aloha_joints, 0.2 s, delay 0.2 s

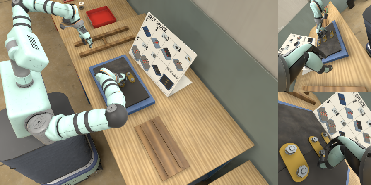R joints 116 54 -96 120 79 -71 105, 511 -36 903, 2 1 -100, 95 32 2, 15, tips 13 20 91, 14 59 92, 5 37 62. L joints 119 106 -93 125 143 -63 -10, 427 247 1000, 0 -1 -100, -43 90 -1, 17, tips 13 -19 104, 13 -60 105, 5 -37 62. Torso joints 157. Base. Camera 287 -716 1887, 25 50 -83, 90 -44 0
[2.069, 1.843, -1.628, 2.190, 2.496, -1.102, -0.182, 0.22, 0.013, -0.019, 0.104, 0.013, -0.060, 0.105, 0.005, -0.037, 0.062, 2.027, 0.939, -1.681, 2.090, 1.374, -1.231, 1.835, 0.18, 0.013, 0.020, 0.091, 0.014, 0.059, 0.092, 0.005, 0.037, 0.062, 0.157, 0.000, 0.000, 0.000]

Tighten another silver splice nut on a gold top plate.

[2.069, 1.843, -1.628, 2.190, 2.496, -1.102, -0.183, 0.21, 0.013, -0.018, 0.104, 0.013, -0.060, 0.105, 0.005, -0.036, 0.062, 2.017, 0.935, -1.683, 2.085, 1.362, -1.225, 1.828, 0.19, 0.013, 0.020, 0.091, 0.014, 0.060, 0.092, 0.005, 0.036, 0.061, 0.157, 0.000, 0.000, 0.000]
